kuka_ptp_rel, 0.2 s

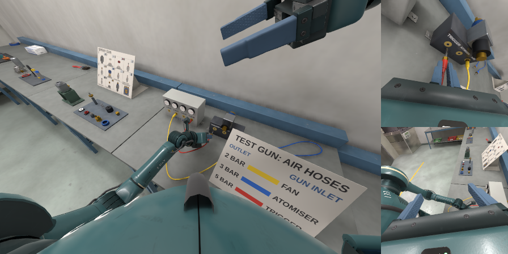R joints 93 53 -52 121 -57 60 -8, 345 -46 520, 11 89 -45, 99 -11 3, 110. L joints 20 5 -37 87 -146 44 19, 524 -70 57, 52 -67 -53, -38 -74 55, 12. Torso joints 505. Base. Head 3 47. Camera 109 4 572, 68 3 -73, 5 -100 0

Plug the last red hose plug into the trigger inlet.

R: PTP_REL {A1 0.04, A2 -0.02, A3 -0.01, A4 0.03, A5 -0.02, A6 -0.01, A7 0.07}
L: PTP_REL {A1 0.87, A2 -0.53, A3 -0.03, A4 -1.20, A5 0.24, A6 -0.14, A7 -0.21}
L: GRIP(0.0)
